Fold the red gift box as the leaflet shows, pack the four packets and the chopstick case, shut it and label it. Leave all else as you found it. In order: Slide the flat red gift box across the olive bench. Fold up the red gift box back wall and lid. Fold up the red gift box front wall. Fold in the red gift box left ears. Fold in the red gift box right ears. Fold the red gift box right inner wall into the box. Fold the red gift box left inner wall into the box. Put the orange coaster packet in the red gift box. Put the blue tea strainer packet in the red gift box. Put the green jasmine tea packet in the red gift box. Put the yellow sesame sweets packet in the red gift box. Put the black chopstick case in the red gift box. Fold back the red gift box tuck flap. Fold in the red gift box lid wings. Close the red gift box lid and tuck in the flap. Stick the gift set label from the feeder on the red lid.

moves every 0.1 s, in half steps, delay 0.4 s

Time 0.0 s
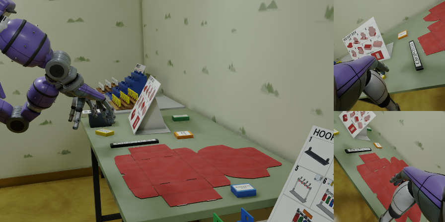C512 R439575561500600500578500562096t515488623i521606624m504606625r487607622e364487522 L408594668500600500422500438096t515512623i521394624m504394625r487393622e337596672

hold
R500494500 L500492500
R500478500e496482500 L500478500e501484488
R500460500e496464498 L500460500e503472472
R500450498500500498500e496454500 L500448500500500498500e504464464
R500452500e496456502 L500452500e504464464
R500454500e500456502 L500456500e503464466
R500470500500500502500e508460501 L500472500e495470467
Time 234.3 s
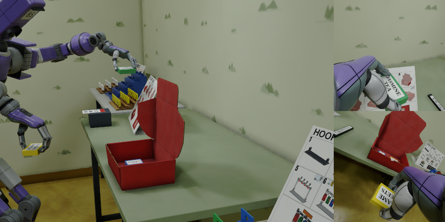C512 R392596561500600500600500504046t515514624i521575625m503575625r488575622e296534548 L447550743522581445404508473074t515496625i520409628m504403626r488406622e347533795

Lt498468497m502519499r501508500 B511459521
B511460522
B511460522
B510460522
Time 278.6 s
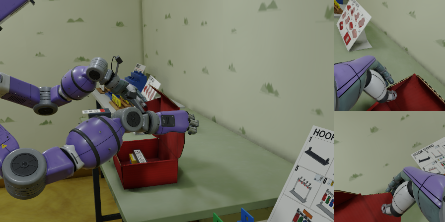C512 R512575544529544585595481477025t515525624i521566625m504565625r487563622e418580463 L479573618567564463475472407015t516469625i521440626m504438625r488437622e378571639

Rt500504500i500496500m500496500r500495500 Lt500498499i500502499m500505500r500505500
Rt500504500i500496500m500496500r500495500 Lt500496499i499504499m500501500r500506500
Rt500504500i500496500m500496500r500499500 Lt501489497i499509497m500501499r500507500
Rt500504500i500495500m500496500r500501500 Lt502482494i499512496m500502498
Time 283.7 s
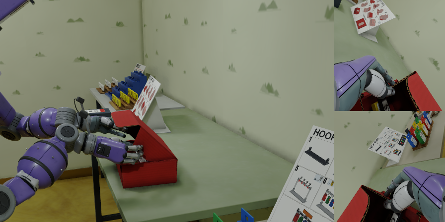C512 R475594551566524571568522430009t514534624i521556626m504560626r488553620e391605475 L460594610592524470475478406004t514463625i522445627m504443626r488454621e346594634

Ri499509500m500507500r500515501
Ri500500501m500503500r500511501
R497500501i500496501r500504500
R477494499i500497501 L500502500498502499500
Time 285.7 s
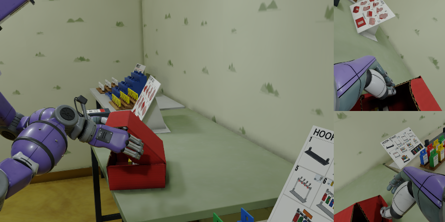C512 R472586532536561570588504453042t514519624i521576625m504576625r488577622e404580445 L460594609592524469474477406000t516463625i520450625m504447624r488454621e346594634

R509444530470476507500
R510448535470476507500
R506456542473478506500
R502464553471476505500
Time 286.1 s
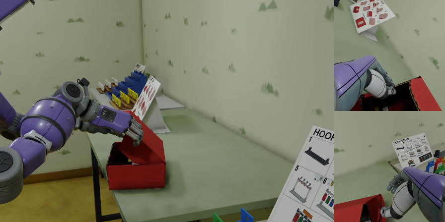C512 R470576535521577561595499468043t515517624i521576625m504576625r488577622e416572450 L460594610592524469474478406000t516463625i520450625m504446625r488454621e346594634

R497476562470476507500 Lt502479493
R491490575470478507500e544462585
R484500589473478506500e538460592
R481506593473476506500e531452586
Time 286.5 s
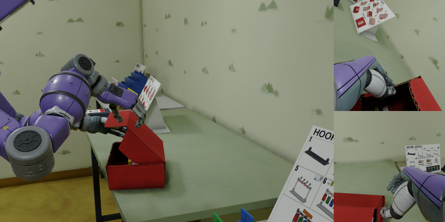C512 R471566542507589545599499485044t515517624i521576625m504576625r488577622e429564465 L460594610592524469475478406000t516463625i520450625m504446625r488454621e346594634

R481508593471476505500e528440584
R482508589473478506500e519438584
R484508583475478507500 Lt501479492
R491518573477480505500
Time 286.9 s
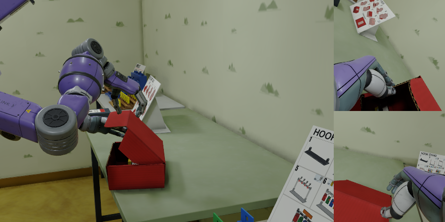C512 R468564558496597525600503502044t515517624i521576625m504576625r488577622e438555484 L460594610592524469474478406000t516462625i521449626m504446625r488454621e346594634

R499534554484486503500
R508540534491492501500
R512540514499498497500
R508532502504500487500
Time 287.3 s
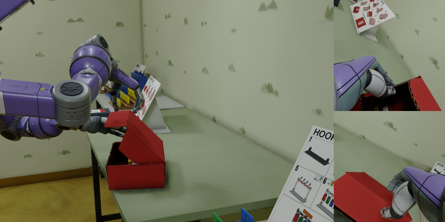C512 R465566576489599503598510518044t515517624i521576625m504576625r488577622e440545502 L460594610592524469475477406000t516462625i521449626m504446625r488454621e346594634

R501524498506500475500
R495522496508500467500
R490520497509500465500t501502500
R492516498507500477500e500512481
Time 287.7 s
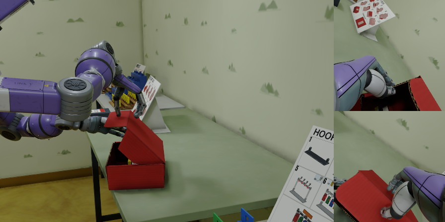C512 R466574582489599497597511522045t514516624i521576625m504576625r488577622e439548506 L460594610592524469474477406000t515462625i521449626m504446625r488454621e346594634

R498508499502500492500t501502501
hold
hold
hold
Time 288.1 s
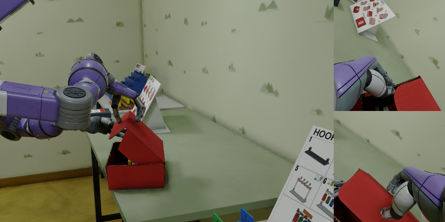C512 R466578582512599502597488522044t515517624i521576625m504576625r488577622e439551501 L460594610592524469474477406000t515462625i521449626m504445625r488454621e346594634

hold
B500501499
R501504498 L498498499500500500500 B500503498
R501504498500498500500t501501500 B500505496
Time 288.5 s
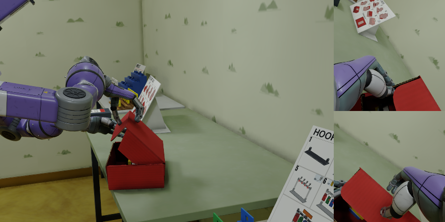C512 R466578582513599503597487522043t515517625i521576625m504576625r488577622e439551501 L460594610592524469474477406000t515462625i520449626m504445625r488454621e346594634

R501504498 L496500499500498500500 B500506494
R501504498500498500500 L494500498 B501508493
R499504496500496500500 L495500496500498500500 B501510492
R501504498500496500500t500501499 L495500496500498500500 B500511490
R499504498501496498500 L495498496500496500500 B500512489
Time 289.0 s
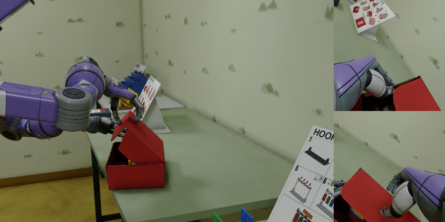C512 R466578582513599503597487522043t515518625i521576625m504576625r488577622e438551501 L460594610592524469475478406000t515462625i520449626m504445625r488454621e347595635

R499504496501496498500 L493498496500496500500 B501514488
R501504496500494500500 L493500494498496499500 B501515487
R501504496500494500500 L493500496498496499500 B501515486
R499502496500494500500 L491500494500494500500 B501516485
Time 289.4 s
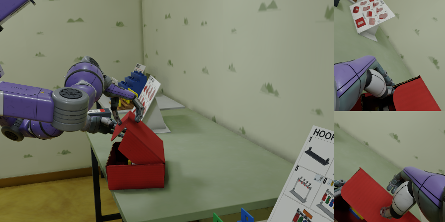C512 R466578582513599503597487522043t515517624i521576625m504576625r488577622e436551501 L460594610592525469475478406000t515462625i520449626m504445625r488454621e348596638

R499502494500494500500t501502501 L493500494500494500500 B501516485
R499502496500494500500 L493500494500496500500t501479492i500509497m500503499 B501517485
R499502496500494500500 L493500494500496500500 B501516485
R501504496500496500500 L493500494500496500500 B500516486
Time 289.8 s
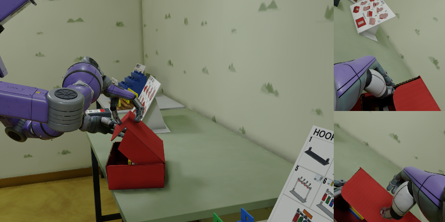C512 R466578582513599503596487523044t515517624i521576625m504576625r488577622e434552501 L460594610592524469474477406000t515462625i520449626m504445625r488454621e350597640

R501504494500496500500 L493500495500496500500 B500515486
R499504494500494500500 L493500495500496500500 B501515487
Rt500501500 L493500495498496498500 B501514488
R501504496502496500500 L495500495498496500500e501502496 B501513489
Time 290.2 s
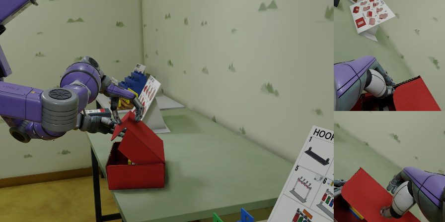C512 R466578582513599502597487522043t515517625i521576625m504576625r488577622e429552502 L460594610592525469474478406000t515461625i522448626m504445625r488454621e354599644

R501502496502496500500t500501500 L494498497500496500500 B500511490
R501502496500496498500 L496498497 B500510491
L496498497500498500500 B500508492
R500502498500498500500 L496500497 B501507494
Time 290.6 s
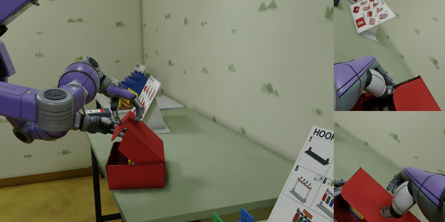C512 R466578582513599503597487522043t515517625i521576625m504576625r488577622e426552502 L460594610592524469475477406000t515461625i522448626m504445625r488454621e357601647

B501505496
B500503497
R500504498 L498498500
hold
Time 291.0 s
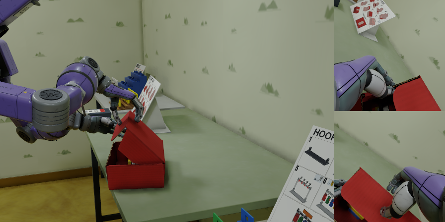C512 R466578582513599503597487522043t515518625i521576625m504576625r488577622e424552502 L460594610592525469475477406000t515461625i522448626m504445625r488454621e359601649

Rt499501499 L500500498500500498500
L500500500
hold
Rt499501500
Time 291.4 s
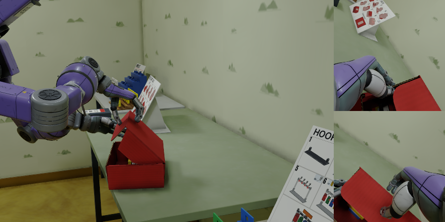C512 R466578582513599503597487522043t515518625i521576625m504576625r488577622e424552502 L460594610592525469474477406000t515461625i522448626m504445625r488454621e359601649

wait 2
R500500500 L500502500500500500500t500490497i499504499m500502499
L498506500t500499500i500499500m500501500e489508491
L492508501t500501500m500499500r500499500e479512487
L484508500t500501499i500498500m500498500r500498500e473512491
Rt499503500 L471504503t500501499i500495501m500496500r500497500
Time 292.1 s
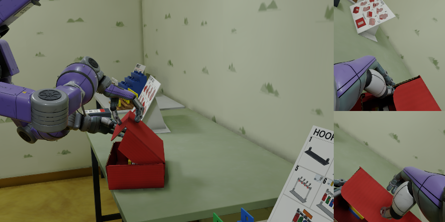C512 R466578582513599503597487522043t515518624i521576625m504576625r488577622e424552502 L460594610592524469475478406000t515461625i522448626m504445625r488454621e359602649

L465502508t500502499m500496500r500496500
L463498526t500507500i500486500m500492500r500487501
L467496542t500510500i500484500m500489500r500481501
L472496551t500507500m500492500r500486500e452488533
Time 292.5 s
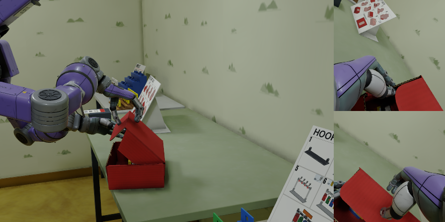C512 R465578582513599503597487522045t515516624i521576625m504576625r488577622e424552502 L458595610592524469474478406003t515464625i521448626m504444625r488453621e354604647

L478498552i500495499m500497500r499492500e453490527
Rt499503500 L488498531
hold
hold
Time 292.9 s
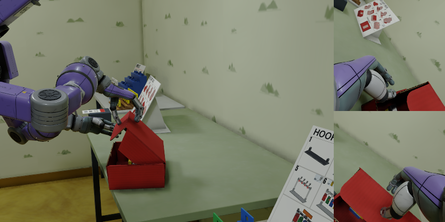C512 R465578582513599503597487522044t515517624i521576625m504576625r488577622e424552502 L450595617592524469474478406022t515471625i521436626m504434625r488437622e345602654

L500502500
Rt500503500
L502500502502502500500t500502500i500498500m500498500r500497500
L513496512510512499500t500508500i500492500m500492500r500492500
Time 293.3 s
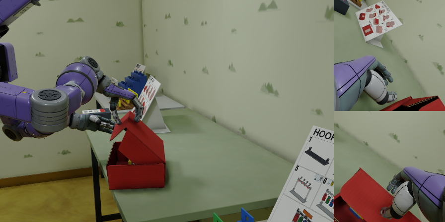C512 R465578582513599503597487522044t515517624i521576625m504576625r488577622e424552502 L448595622592524469474478406025t515473625i521433626m504433625r487433622e341601656

L524494521518524498500t500513500i500487500m500487500r500488500
L529494526522530499500t500517500i500483500m500484500r500487500
L527494525524530501500t500518500i500483500m500483500r500484500
L525494525524530501500t500518500i500483500m500483500r500482500e507438563
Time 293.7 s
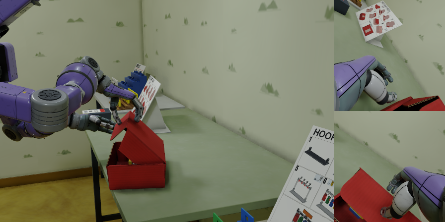C512 R465578582513599503597487522043t515517624i521576625m504576625r488577622e424552502 L447595622592524469474478406026t515473625i521433626m504432625r487433622e341601656

L523494523522530499500t500517500i500486500m500482500r500480500e507438557
L525494523524530499500t500515498i500486498m500485500r500483500
L527494523524530499500i500490498
Rt501503500 L528494521522530499500
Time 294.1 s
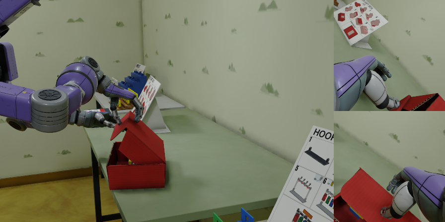C512 R465578582513599503597487522043t515517624i521576625m504576625r488577622e424552502 L453593627584531454454495412067t515494625i521412626m504412625r487414622e342588671

L528496519522532501500
L526500515524530501500t500501500
L527500513524530499500
L527502509524530499500
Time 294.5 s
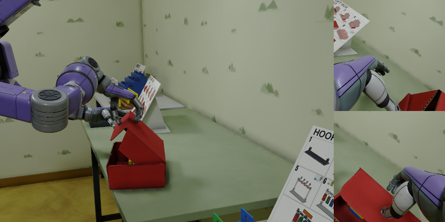C512 R465578582513599503597487522043t515518625i521576625m504576625r488577622e424552502 L459592631572539443435510425096t515511623i521395624m504395625r487394622e345576680

L527502507524530499500
L526502503522530499500
Rt500502500 L524502501522530499500
L524502499524530501500
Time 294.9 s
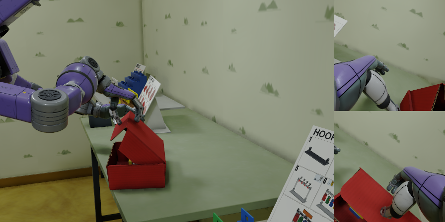C512 R465578582513599503597487522043t515518625i521576625m504576625r488577622e424552502 L464593634558549435420522444096t515512623i521394624m504394625r487393622e351566685

L523504497524530501500
L523506495524530499500
L521512492524528499500
L523512493524530499500
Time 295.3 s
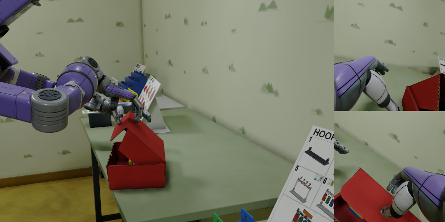C512 R465578582513599503597487522043t515518625i521576625m504576625r488577622e424552502 L468594634544560433410530468096t515512623i521394624m504394625r487393622e360555687

L523512493524530501500
Rt501502499 L523512491524528501500
L522512488524528501500e552472468
L524512489526530499500e548478465
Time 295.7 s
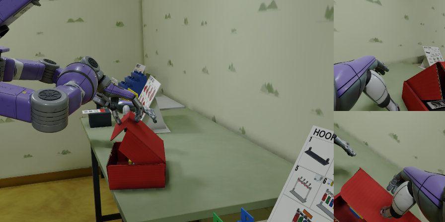C512 R465578582513599503597487522043t515518625i521576625m504576625r488577622e424552502 L473596633530571436407535494096t515512623i521394624m504394625r487393622e373541684

L524512489524530499500
L522512486524530501500
L522512484524530499500
L522512484522528499500
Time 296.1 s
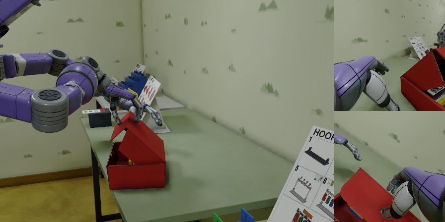C512 R465578582513599503597487522043t515517624i521576625m504576625r488577622e424552502 L477598631517582445408534521096t515512623i521394624m504394625r487393622e385535677

Rt500502500 L522514484522528499500e542508455
Rt500502501 L527518479524530499500e545518445
L529524473524528499500e548528439
L533528462518520500500e546536433
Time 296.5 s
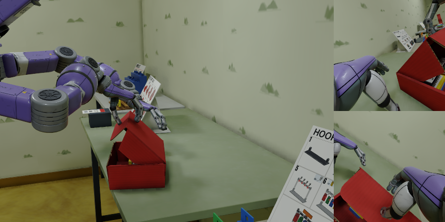C512 R465578582513599503597487522043t515517624i521576625m504576625r488577622e424552502 L481601629507590457416529547096t515512623i521394624m504394625r487393622e395533668

L532534451510514499500
L522532454504506498500
L506530464
L495522477
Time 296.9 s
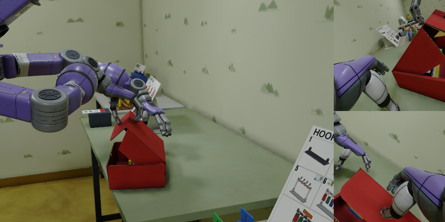C512 R465578582513599503597487522044t515517625i521576625m504576625r488577622e424552502 L487606624500596472429519567096t515512623i521394624m504394625r487393622e405539655

Rt500503499 L488518484500500500500
L491508493
Li500501501
Li501502501
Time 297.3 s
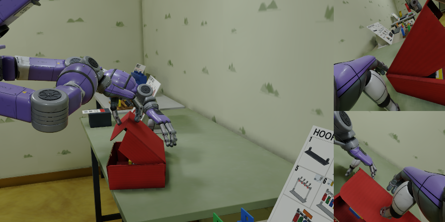C512 R465578582513599503597487522044t515517625i521576625m504576625r488577622e424552502 L490612616499597475432517571096t515512623i521394624m504394625r487393622e408543648

L498504498i502504502
hold
Li502504502
R500504498500500498500 Li502504502
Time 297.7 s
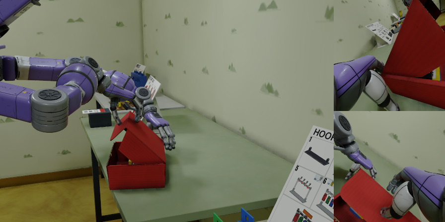C512 R465578582513599503597487522044t515517624i521576625m504576625r488577622e424552502 L489613614500597475431518570096t515512623i519391623m504394625r487393622e407543650

R493512493502506486500t500504500
R483520488503514472500 Li503505502
R480524483504516466500
R480526483504516464500t500502500
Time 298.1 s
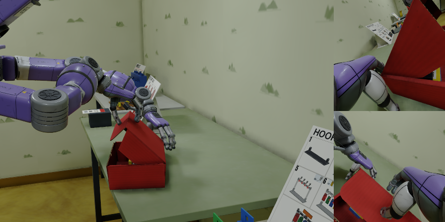C512 R465578582513599503597487522044t515517624i521576625m504576625r488577622e424552502 L489613614500597475431518570096t515512623i520393624m504394625r487393622e407543650

R480530485504516464500 Li501503501
R481530488506514464500t499501500
R487528492504508462500t498500500e490528499
R493528495503504460500e490524499 L498502500i500501500
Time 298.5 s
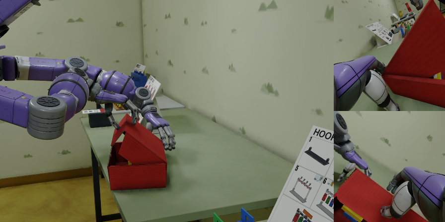C512 R463581580532595503594468513042t515519624i521576625m504576625r488577622e422556500 L489613614500597475431518570096t515512623i522395625m504394625r487393622e407543650

R496528498501502460500e488526501 Li500499500
R496530498501500462500t499500500e488528503
R494532499503500462500e487530507 Li501497499
R494532501503500462500e487532510 Li501497499
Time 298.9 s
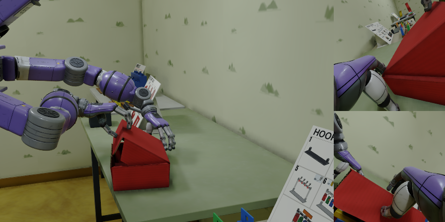C512 R460587578559580503580441504042t515519624i521576625m504576625r488577622e419565500 L489613614499597475431518570096t515512623i522397625m504394625r487393622e407543650

R492532501502500468500t501500501
R492532501501500476500 Li501497499
R496520502t502499501e485524504
R500510500501500494500e492514501
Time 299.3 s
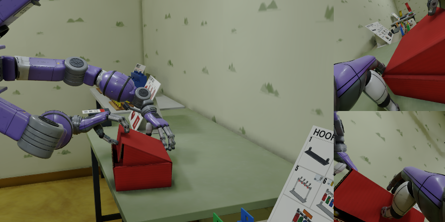C512 R459592577579561503561421502043t513518624i521576625m504576625r488577622e416571501 L489613614499597475431517570096t515512623i521396625m504394625r487393622e407543650

Rt503499500e498504500
R502502500
hold
hold
